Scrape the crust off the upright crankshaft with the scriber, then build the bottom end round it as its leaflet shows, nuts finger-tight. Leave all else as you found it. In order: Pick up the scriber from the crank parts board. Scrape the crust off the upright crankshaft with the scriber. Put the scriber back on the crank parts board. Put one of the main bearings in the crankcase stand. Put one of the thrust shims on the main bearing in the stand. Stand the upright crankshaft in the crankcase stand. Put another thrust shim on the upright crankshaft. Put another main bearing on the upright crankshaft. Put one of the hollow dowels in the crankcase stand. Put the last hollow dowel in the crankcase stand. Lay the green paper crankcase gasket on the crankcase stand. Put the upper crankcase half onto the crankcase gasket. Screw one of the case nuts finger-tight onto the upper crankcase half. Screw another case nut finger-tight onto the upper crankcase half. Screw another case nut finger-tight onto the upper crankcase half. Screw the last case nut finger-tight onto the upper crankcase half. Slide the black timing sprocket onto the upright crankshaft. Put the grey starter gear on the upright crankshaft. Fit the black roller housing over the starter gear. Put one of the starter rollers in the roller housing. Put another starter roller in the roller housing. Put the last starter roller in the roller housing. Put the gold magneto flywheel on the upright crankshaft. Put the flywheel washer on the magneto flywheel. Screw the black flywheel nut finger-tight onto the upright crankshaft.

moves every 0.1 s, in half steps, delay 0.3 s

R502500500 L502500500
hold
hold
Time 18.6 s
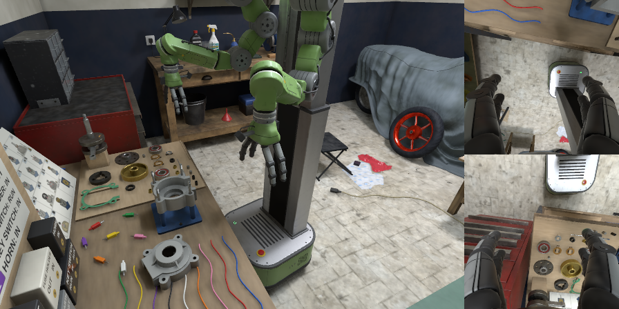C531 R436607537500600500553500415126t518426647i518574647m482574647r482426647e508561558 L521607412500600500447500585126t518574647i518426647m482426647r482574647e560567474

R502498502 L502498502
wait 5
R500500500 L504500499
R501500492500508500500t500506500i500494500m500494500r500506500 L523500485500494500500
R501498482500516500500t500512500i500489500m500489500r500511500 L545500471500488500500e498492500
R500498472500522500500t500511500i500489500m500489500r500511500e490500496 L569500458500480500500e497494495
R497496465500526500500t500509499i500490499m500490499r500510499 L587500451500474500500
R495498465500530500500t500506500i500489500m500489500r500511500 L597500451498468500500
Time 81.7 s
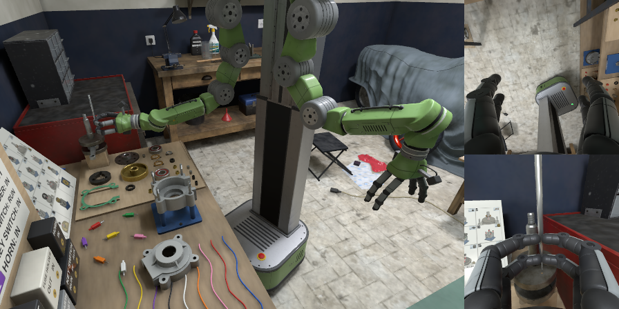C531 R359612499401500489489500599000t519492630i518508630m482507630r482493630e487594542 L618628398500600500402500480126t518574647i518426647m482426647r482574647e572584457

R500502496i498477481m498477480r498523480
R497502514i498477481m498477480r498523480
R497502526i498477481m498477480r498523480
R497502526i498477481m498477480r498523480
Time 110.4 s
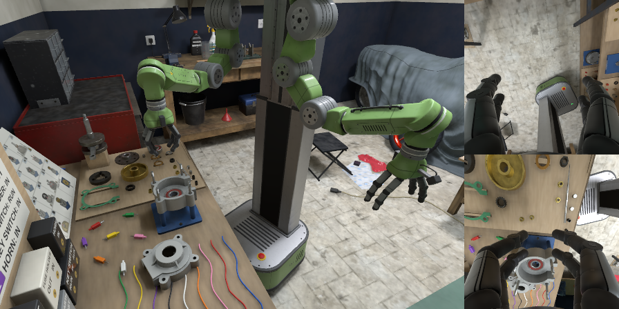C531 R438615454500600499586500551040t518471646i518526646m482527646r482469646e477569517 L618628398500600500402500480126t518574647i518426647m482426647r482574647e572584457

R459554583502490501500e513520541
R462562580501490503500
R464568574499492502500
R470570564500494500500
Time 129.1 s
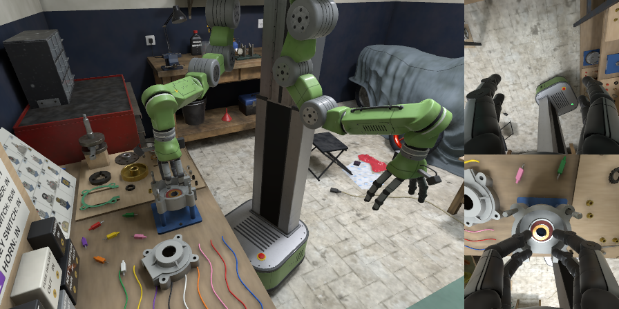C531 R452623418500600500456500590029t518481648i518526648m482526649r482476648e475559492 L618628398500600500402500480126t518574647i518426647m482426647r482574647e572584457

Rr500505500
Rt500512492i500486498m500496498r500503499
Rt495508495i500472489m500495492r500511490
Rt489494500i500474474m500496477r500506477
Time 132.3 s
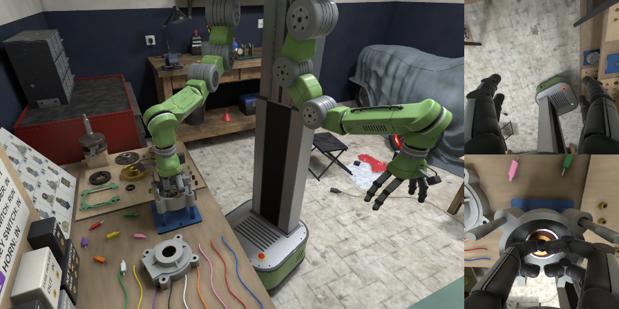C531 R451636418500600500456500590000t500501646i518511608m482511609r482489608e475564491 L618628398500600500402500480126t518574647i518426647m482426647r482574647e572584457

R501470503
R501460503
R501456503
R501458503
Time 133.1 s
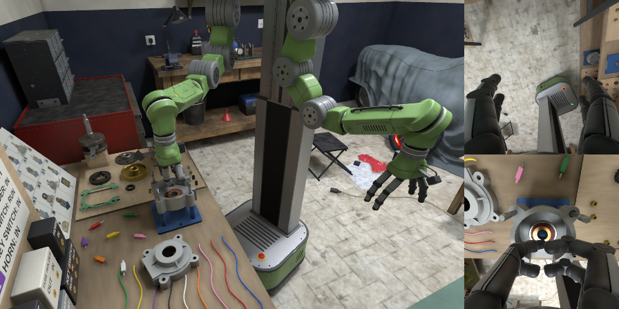C531 R452626418500600499456500590000t500500646i518511608m482511609r482489608e475561492 L618628398500600500402500480126t518574647i518426647m482426647r482574647e572584457

hold
R500514506
R497528508
R497538508
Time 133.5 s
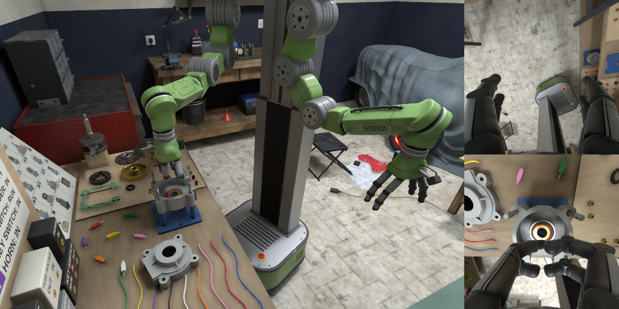C531 R452624418500600500456500590000t500500646i518511608m482511609r482489608e475559492 L618628398500600500402500480126t518574647i518426647m482426647r482574647e572584457

R499536504
R501534503
R501526503
R501520503
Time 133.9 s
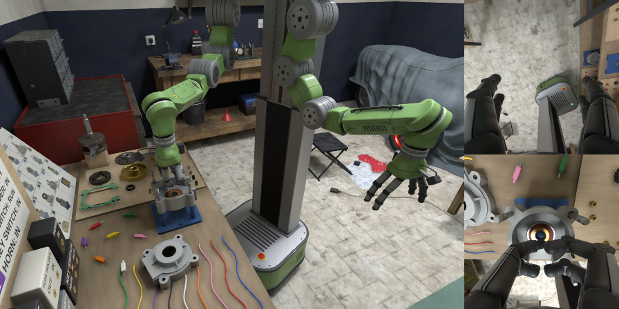C531 R451629418500600500456500590000t500500646i518511608m482511609r482489608e475561492 L618628398500600500402500480126t518574647i518426647m482426647r482574647e572584457

R499514502
R498508506
hold
R498498506
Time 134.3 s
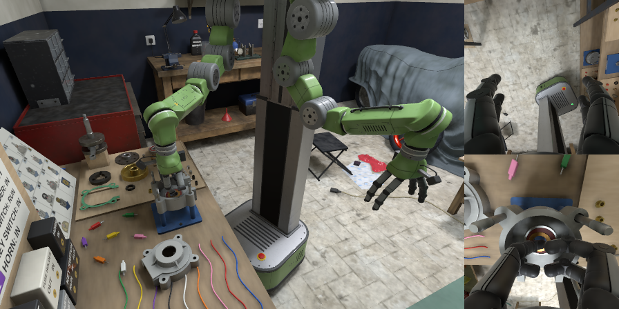C531 R451635418500600500456500590000t500500646i518511608m482511609r482489608e475563491 L618628398500600500402500480126t518574647i518426647m482426647r482574647e572584457

R498498506
R498498506
hold
R499496502
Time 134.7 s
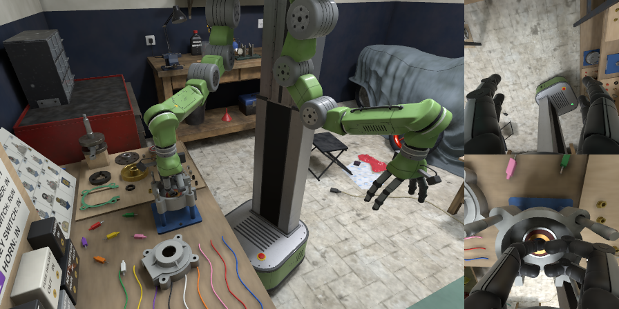C531 R451636419500600500456500590000t500500646i518511608m482511609r482489608e475564492 L618628398500600500402500480126t518574647i518426647m482426647r482574647e572584457

R502496501
R502494501
R502492501
R501484503
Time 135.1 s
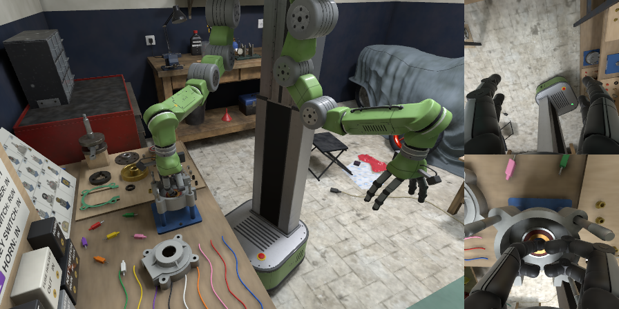C531 R451636419500600500456500590000t500500646i518511608m482511609r482489608e475564492 L618628398500600500402500480126t518574647i518426647m482426647r482574647e572584457

R501476503
R501466503
R502458501
R502456501
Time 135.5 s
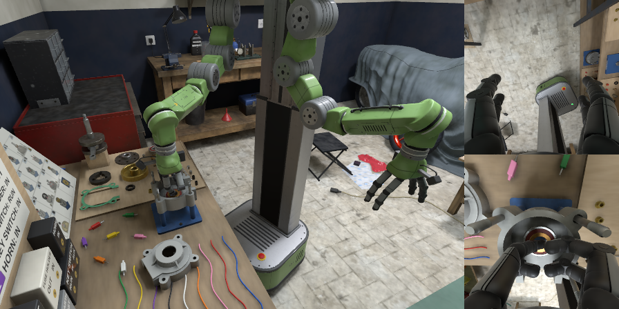C531 R451634419500600500456500590000t500500646i518511608m482511609r482489608e475563492 L618628398500600500402500480126t518574647i518426647m482426647r482574647e572584457

R502462501
R501478503
R499490502
hold
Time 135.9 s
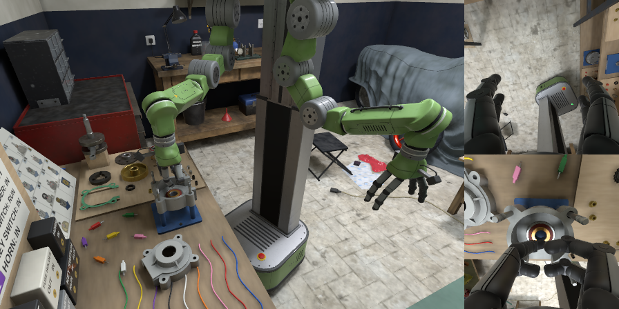C531 R451627418500600500456500590000t500500646i518511608m482511609r482489608e475561492 L618628398500600500402500480126t518574647i518426647m482426647r482574647e572584457

hold
Rt500499501i500500501
Rt503489504i500503511m500503511r500496511
Rt507467508i500520531m500520531r500480531
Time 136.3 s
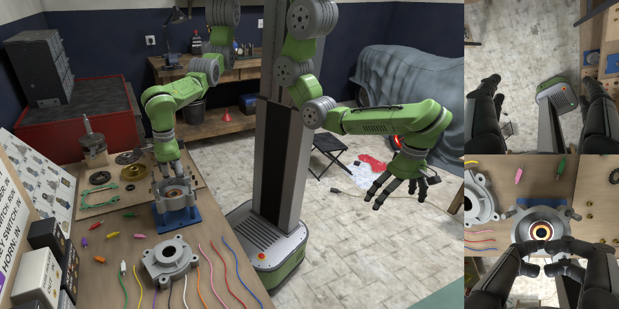C531 R451624418500600500456500590000t500500646i518511608m482511609r482489608e475559492 L618628398500600500402500480126t518574647i518426647m482426647r482574647e572584457

Rt512445504i500546537m500546537r500454537
Rt512446498i500555524m500555524r500445524
Rt508462493i500538507m500538507r500462507
Rt506479493i500520498m500520498r500480498
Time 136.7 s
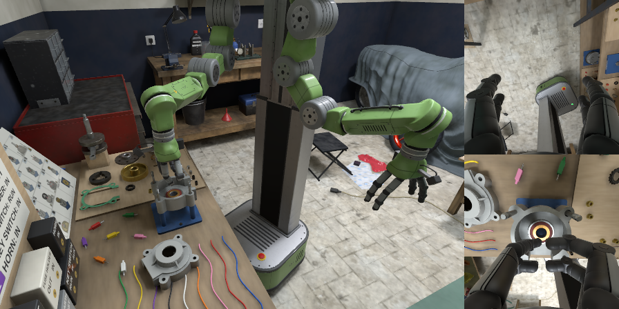C531 R451624418500600500456500590014t503486652i518516623m482516624r482484623e475559492 L618628398500600500402500480126t518574647i518426647m482426647r482574647e572584457

Rt504491496
Rr500496499
R499496502t501505500i500497500m500497500r500503500
R496476500497504508500t501511500i500490500m500491500r500510500
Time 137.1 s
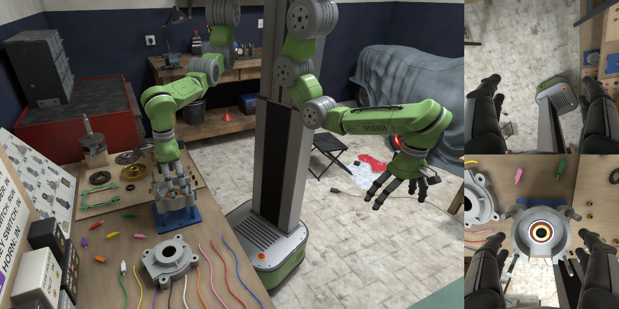C531 R451624418500600500456500590124t516430648i518570647m482570647r482430647e475559492 L618628398500600500402500480126t518574647i518426647m482426647r482574647e572584457

R487452500493510514500t500513500i500488500m500488500r500513500
R469438514488516526500t500509500i500488500m500489500r500512500
R450440537487520534500t500506500i500488500m500489500r500512500
R433456559488524538500t500504500i500488500m500489500r500512500
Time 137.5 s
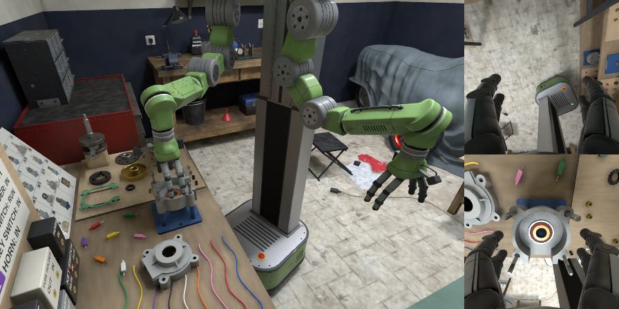C531 R451622418498600499457500590120t518433647i518568647m482568647r482432647e475559492 L618628398500600500402500480126t518574647i518426647m482426647r482574647e572584457

R425472570488528543500t500505500i500488500m500489500r500512500
R420486577491530546500t500506500i500488500m500489500r500512500
R420494577493528547500t500508500i500488500m500489500r500512500
R420502577495528549500t500509500i500488500m500488500r500512500
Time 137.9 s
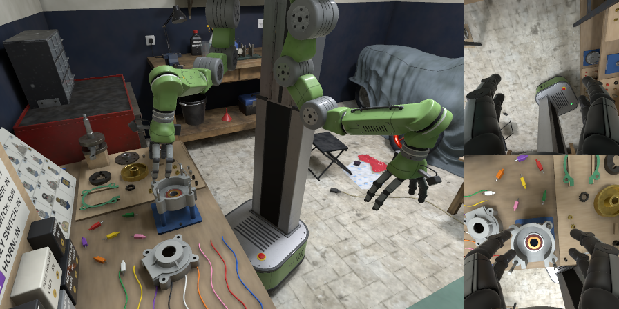C531 R441611424476597492470501595093t518443647i518552647m482554647r482448647e479561502 L618628398500600500402500480126t518574647i518426647m482426647r482574647e572584457

R421504575496530550500t500509500i500490500m500488500r500510500
R421508575500530551500t500509500i500495500m500495500r500505500
R420510577503530550500t500509500i500496500m500495500r500503500
R418512576505530549500t500511500r500502500
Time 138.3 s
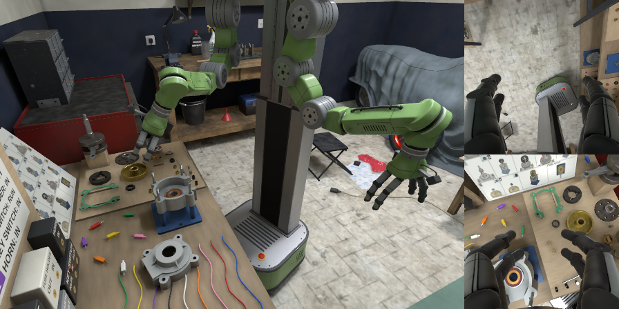C531 R424608439445584494490501599070t518453647i518538647m482540647r482462647e482569515 L618628398500600500402500480126t518574647i518426647m482426647r482574647e572584457

R419512574508530548500t500506499i500487498m500487498r500512498
R417512574508528548500t500502500i500499500m500498500r500501500
R418512572510526547500t500502500
R419514570513524541500
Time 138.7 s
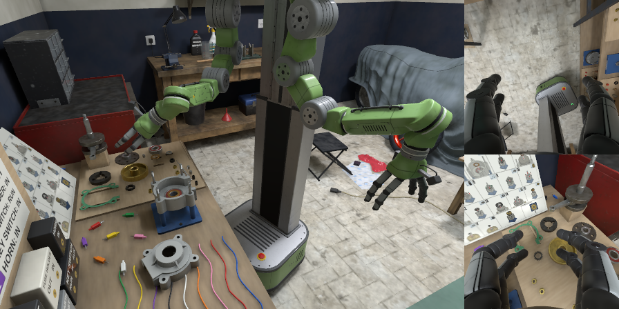C531 R406609455421560509511500599051t518465647i518532647m482533647r482468647e483575521 L618628398500600500402500480126t518574647i518426647m482426647r482574647e572584457

R420512566512522536500
R421512564513522535500
R421510563512520530500
R423508559512516526500
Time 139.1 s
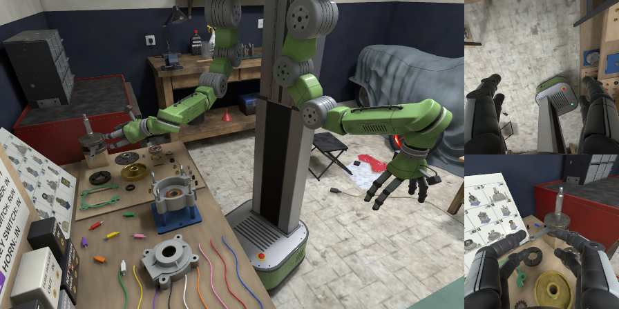C531 R389611469410532528530500595045t518469647i518530647m482530647r482470647e480580520 L618628398500600500402500480126t518574647i518426647m482426647r482574647e572584457

R427506554511514523500
R440506546509510516500
R455504535505506510500
R475502521
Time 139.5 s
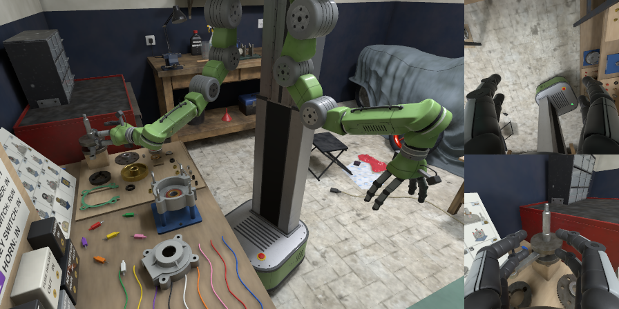C531 R373612482410510543543500590045t518469647i518530647m482530647r482469647e471581515 L618628398500600500402500480126t518574647i518426647m482426647r482574647e572584457

hold
hold
R501500503
R497500503
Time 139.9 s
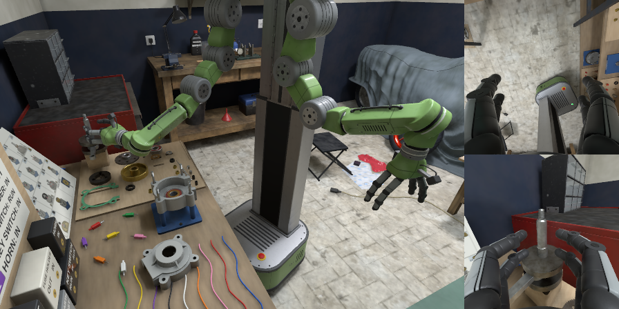C531 R363613489412500548548500588045t518469647i518530647m482530647r482469647e464581512 L618628398500600500402500480126t518574647i518426647m482426647r482574647e572584457

R482500513
R468500522
R464500523
R469500520500500500500
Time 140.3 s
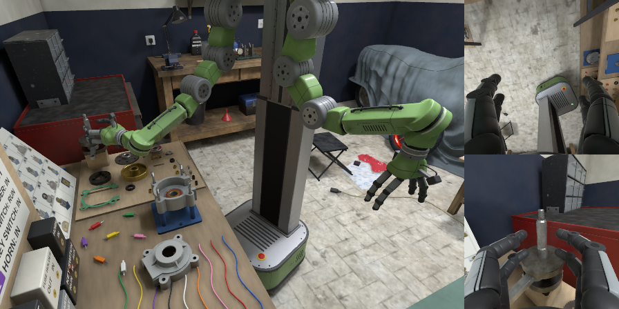C531 R363613489412500548548500588045t518469647i518530647m482530647r482469647e464581512 L618628398500600500402500480126t518574647i518426647m482426647r482574647e572584457

R482500513
hold
hold
hold
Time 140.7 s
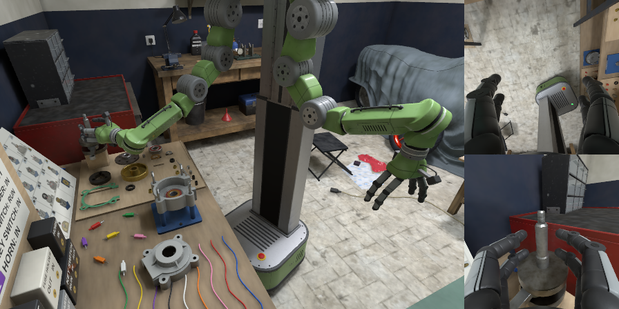C531 R356613493412500548548500588045t518469647i518530647m482530647r482469647e460580512 L618628398500600500402500480126t518574647i518426647m482426647r482574647e572584457

hold
R499498502t500503500i500497500m500497500r500503500
Rt500505500i500495500m500494500r500505500
Rt500505500i500495500r500505500
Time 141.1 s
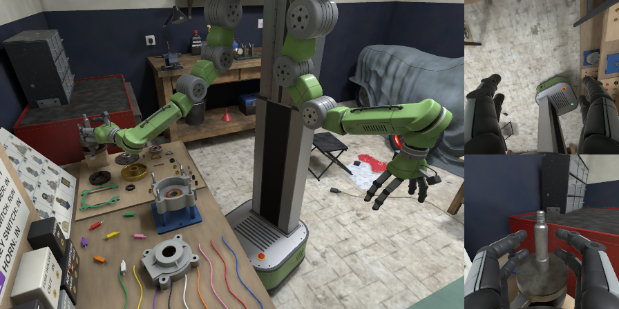C531 R355613493412500548548500588045t518469647i518530647m482530647r482469647e460580512 L618628398500600500402500480126t518574647i518426647m482426647r482574647e572584457

Rt500505500i500495500m500494500r500505500
Rt500505500i500495500m500494500r500505500
Rt500505500i500495500m500494500r500505500
Rt500505500i500495500m500494500r500505500
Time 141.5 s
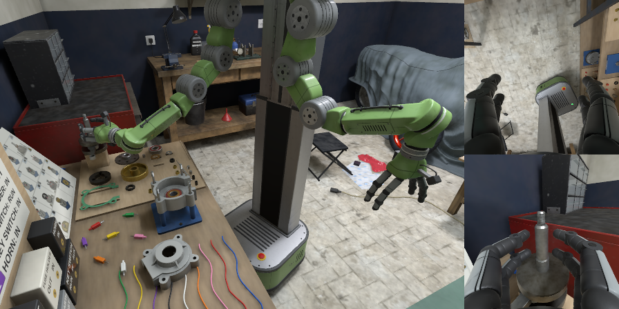C531 R355613493412500548548500588036t518474647i518526647m482525647r482474647e460580512 L618628398500600500402500480126t518574647i518426647m482426647r482574647e572584457

Rt500505500i500495500m500494500r500505500
Rt500505500i500495500m500494500r500505500
Rt500505500i500495500m500499500r500505500
Rt500501500i500495500m500500499r500505500
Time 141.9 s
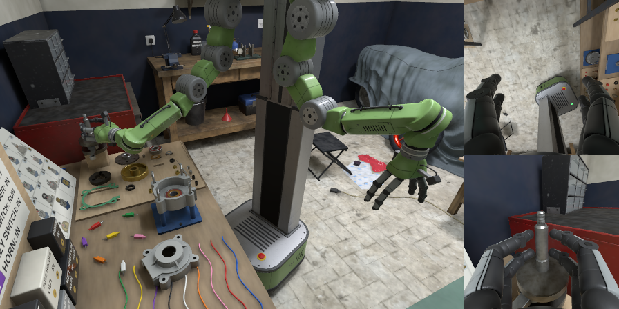C531 R355613493412500548548500588023t518481647i518520647m482518647r482480647e460580512 L618628398500600500402500480126t518574647i518426647m482426647r482574647e572584457

Rt500506497i500492497m500490496r500507497
Rt500517492i500477489m500473488r500522489
Rt500526486i500464478m500461478r500535479
Rt500529484i500461475m500459474r500538476
Rt500528485i500462476r500537477
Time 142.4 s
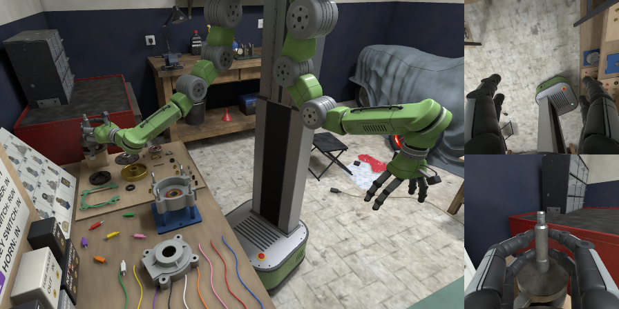C531 R355613493412500548548500588016t518484647i518516647m482516647r482484646e460580512 L618628398500600500402500480126t518574647i518426647m482426647r482574647e572584457

Rm500460475
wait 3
R504498501
R504492501
R504484501
R504474501
R504462500
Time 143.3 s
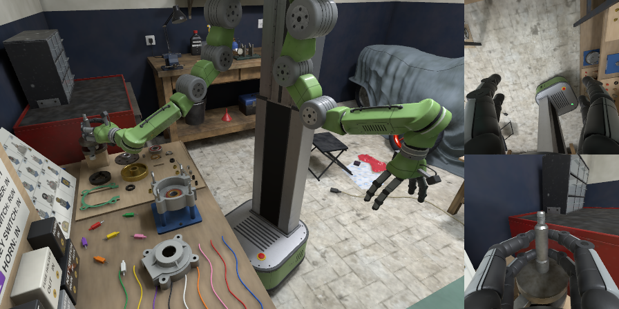C531 R355613494412500548548500588014t518486646i518515646m482515646r482486645e460580512 L618628398500600500402500480126t518574647i518426647m482426647r482574647e572584457

R503446499
R501430498
R504420500
R504422500
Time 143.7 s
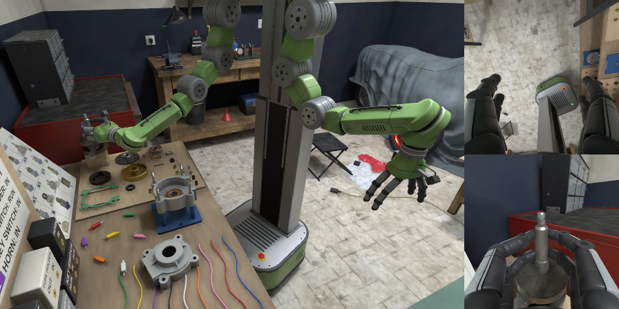C531 R355612494412501548548499588013t518486646i518515646m482515646r482485646e461580514 L617627398500600500402500480126t518574647i518426647m482426647r482574647e572584457

R503424499
R503430499
R503434499
R504438500
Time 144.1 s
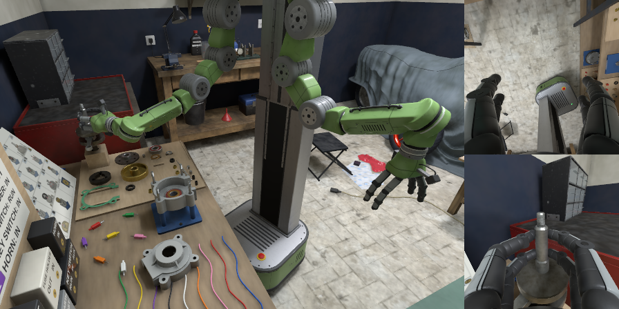C531 R355600494412501548548500588013t518486646i518515645m482515646r482486645e464579516 L617627399500600500402500480126t518574647i518426647m482426647r482574647e572584457

R506442502
R506450502
R506464502
hold
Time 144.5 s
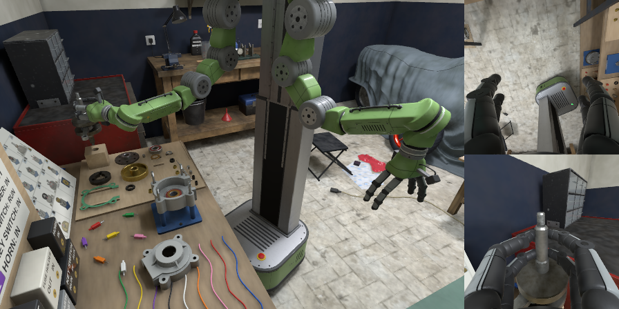C531 R355590493412501548548500588013t518486646i518515645m482515646r482485645e465578517 L617627398500600500402500480126t518574647i518426647m482426647r482574647e572584457

hold
R504486500
R507486498
R523492489499492502500
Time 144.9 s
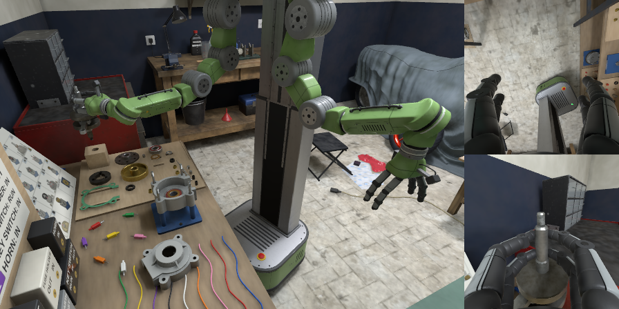C531 R355585494412500548548500588013t518486646i518515645m482515646r482486645e465577518 L617627399500600500402500480126t518574647i518426647m482426647r482574647e572584457

R542498479499482502500
R562494465500476500500
R572482456500474500500
R576472451499472502500
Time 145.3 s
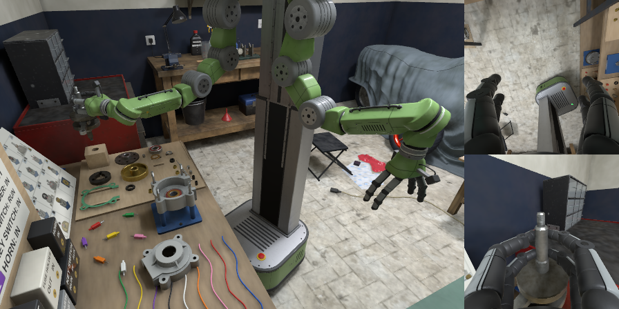C531 R356585493411500546546500589013t518486646i518515645m482515646r482485646e466577518 L617627398500600500402500480126t518574647i518426647m482426647r482574647e572584457

R576470451497472501500
R574468451497470501500
R571468452499470502500
R569468453499468502500
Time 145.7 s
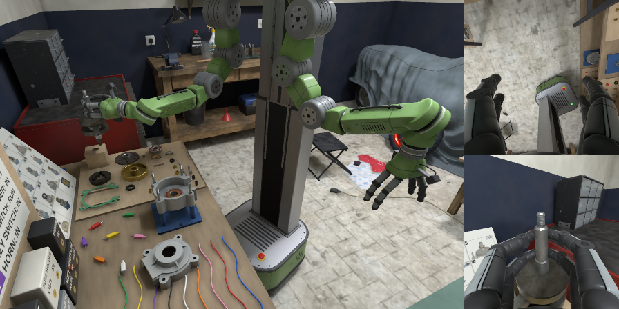C531 R369586483404501529529499596013t518486646i518515645m482515646r482485645e477581526 L617627399500600500402500480126t518574647i518426647m482426647r482574647e572584457

R568468455497468501500
R567468457497468501500
R565468456497468501500
R565470456499468502500
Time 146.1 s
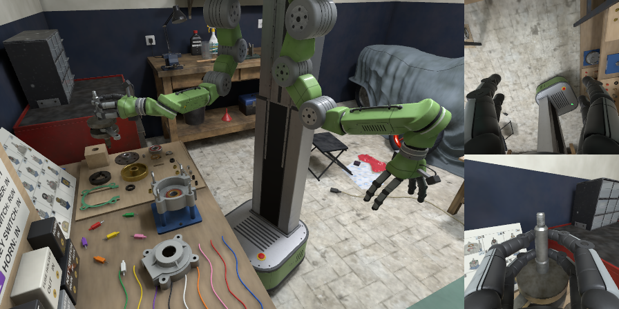C531 R383583472400501507507499600013t518486646i518514645m482515646r482486645e486581534 L617627398500600500402500480126t518574647i518426647m482426647r482574647e572584457

R564468455499468502500
R563468457497468501500
R563468457497468501500
R563470457498468499500
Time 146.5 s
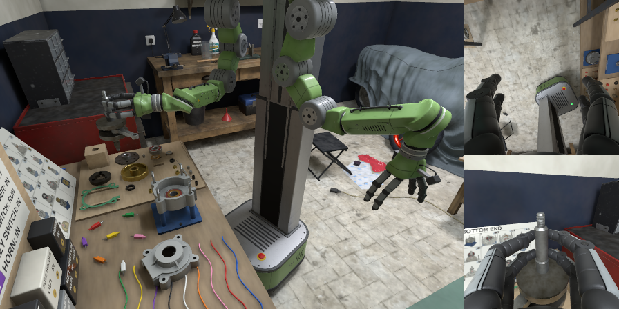C531 R397579462401501484484500599013t518486646i518514645m482515646r482486645e491581542 L617628398500600500402500480126t518574647i518426647m482426647r482574647e572584457

R563470457498468499500
R564470455497468501500
R564468455497468501500
R564468453498468499500
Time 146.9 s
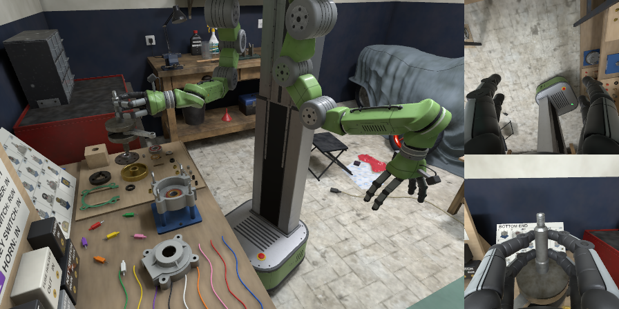C531 R409576452407502462462500593013t518486646i518514645m482515646r482486645e493580548 L617628398500600500402500480126t518574647i518426647m482426647r482574647e572584457

R567492457501468496500i500474484m500471481r500528483
R566510454503468497500
R565512452503468497500t500494504i500508506m500506504r500493505
R564510449503468497500t500497504i500505506m500502504r500497505
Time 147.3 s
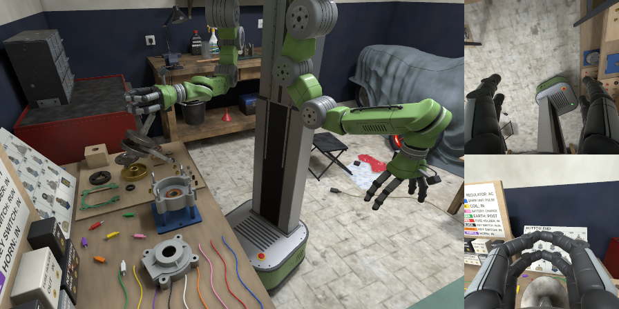C531 R423569441418500443443500582000t518494643i518503641m482504642r482495642e494578551 L618628398500600500402500480126t518574647i518426647m482426647r482574647e572584457

R566508450503468497500t500499503i500503504r500499503
R567514450503468499500t500503501i500498502m500498501r500503501
R564520455501472498500t500505500i500496500m500497500r500505500
R545534470503478497500t500510495i500485493m500485493r500515493
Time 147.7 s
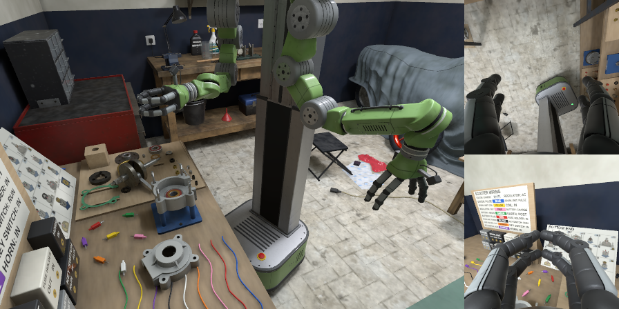C531 R437567430433500426426500567000t518491646i518507645m482507645r482491646e493577551 L618628398500600500402500480126t518574647i518426647m482426647r482574647e572584457

R525546484503484497500t500521488i500471482m500470482r500530482
R510550495503490497500t500528481i500461470m500460470r500539470
R502544501t500527482i500462471m500461471r500539471
R499540504i500462472r500538472
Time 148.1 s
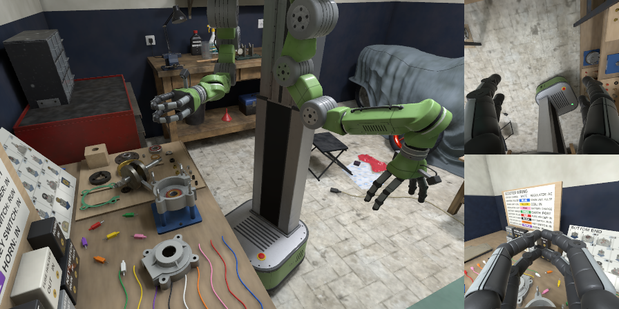C531 R450569420448500415415500552000t518494647i518506647m482506647r482494647e493576549 L618628398500600500402500480126t518574647i518426647m482426647r482574647e572584457

R499540504t500526483
R499540504
R499538504
R499536504
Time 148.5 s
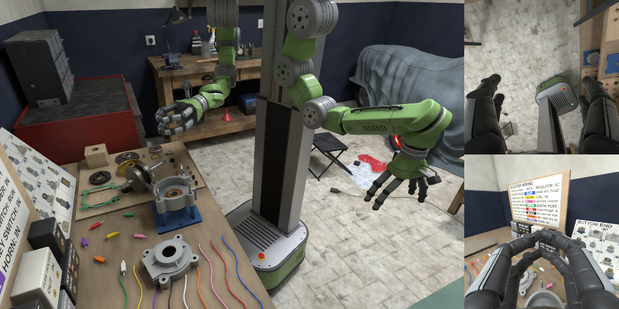C531 R452578418452502412412500548000t518496645i518505646m482504646r482495646e493579550 L618628398500600500402500480126t518574647i518426647m482426647r482574647e572584457

R499536502
R499534502
R499528502
R499516504
